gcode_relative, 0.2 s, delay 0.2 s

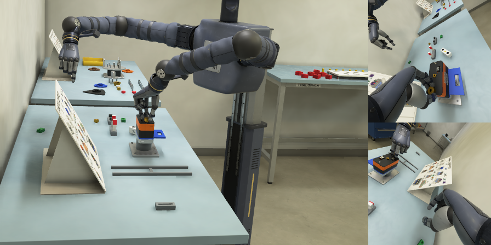R 579 -288 1088, 0 0 -100, 45 89 0, 10, tips 16 29 125, 15 65 125, 7 44 74, -10 40 66, -21 39 60. L 438 39 998, 1 0 -100, -6 100 0, 14, tips 16 -32 124, 24 -60 125, 6 -61 125, -10 -42 56, -22 -41 52. Base. Camera 1466 1550 1490, -60 -76 -27, -79 60 8

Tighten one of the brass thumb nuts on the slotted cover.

T1 G91 G1 X0.0 Y0.0 Z0.0 A0.0 B0.0 C0.0 S10.5
T2 G91 G1 X0.3 Y0.2 Z-0.1 A-0.1 B-0.2 C-23.5 S0.3
